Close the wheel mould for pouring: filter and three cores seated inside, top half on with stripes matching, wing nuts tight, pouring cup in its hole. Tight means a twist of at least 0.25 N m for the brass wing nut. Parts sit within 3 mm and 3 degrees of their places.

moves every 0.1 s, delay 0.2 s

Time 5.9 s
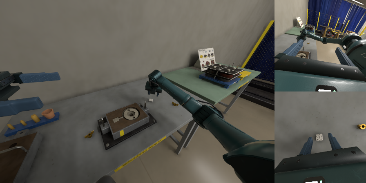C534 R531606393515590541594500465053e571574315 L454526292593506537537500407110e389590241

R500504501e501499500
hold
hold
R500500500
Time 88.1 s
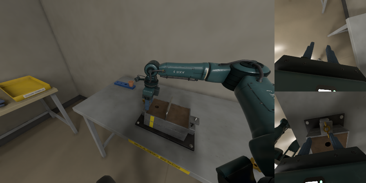C534 R517591343501600501537499593060e588531315 L373561287476589538584499555041e369542198

R476500495500494500500
R478500507500495500500
R483500516499494500500
R492500522500494501500e487499504
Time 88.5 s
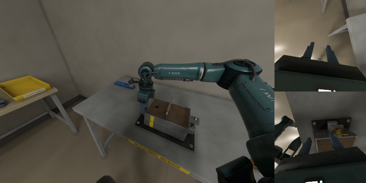C534 R509591343502600500529499596060e581531318 L373561287476589538583499555041e369542198

R502500524500494501500
R513500521501494501500
R521500516501495500500
R527500506501495500500
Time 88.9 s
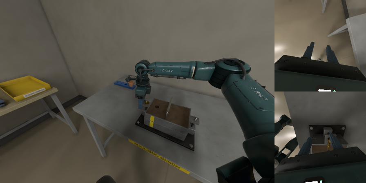C534 R509591351501600499522500598059e578531319 L373561287476589538584499555041e369542198

R527499497500495500500
R518491495500497499500
R506485498
R500488500
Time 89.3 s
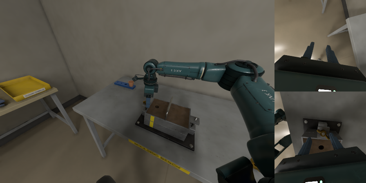C534 R519589351501600500515500599060e586531316 L373560287476589538584499555041e369542198

hold
hold
hold
R500485500
R500470500
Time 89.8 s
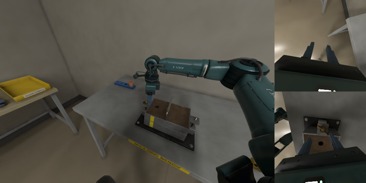C534 R519586351501600500515500599060e586530316 L373561287476589538584499555041e369542198

R500465500
R500469500
R500481500
R500493500
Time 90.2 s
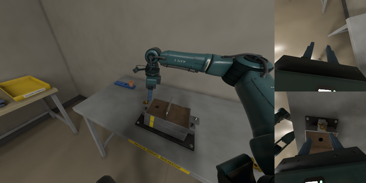C534 R519573351501600500515500599060e585525315 L373561287476589538584499555041e369542198

hold
hold
hold
B501501495
